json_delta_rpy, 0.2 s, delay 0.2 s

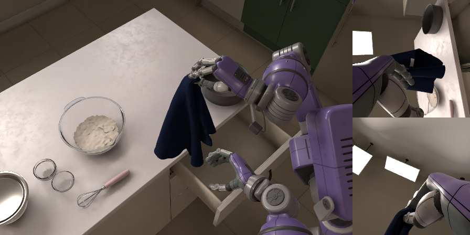R 490 -250 1420, 80 -35 -50, 41 -29 86, 1, tips 15 37 125, 20 53 126, 4 52 126, -10 43 55. L 425 -88 1204, 77 -9 -63, 5 100 -8, 50, tips 15 -14 124, 21 -79 125, 4 -79 125, -12 -80 122. Camera 510 310 2047, 3 -57 -82, -100 -5 0

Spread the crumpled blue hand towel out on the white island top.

{"right": {"position": {"x": 0.0, "y": -0.5, "z": -0.3}, "grip": 0.00}, "left": {"position": {"x": -5.9, "y": -14.4, "z": -0.2}, "rotation": {"roll": -3.6, "pitch": -5.2, "yaw": -5.1}, "grip": 0.36, "thumb": {"thumb_x": 0.1, "thumb_y": -1.5, "thumb_z": 0.0}, "index": {"index_x": 0.0, "index_y": 1.0, "index_z": 0.4}, "middle": {"middle_x": 0.0, "middle_y": 1.3, "middle_z": 0.4}}}
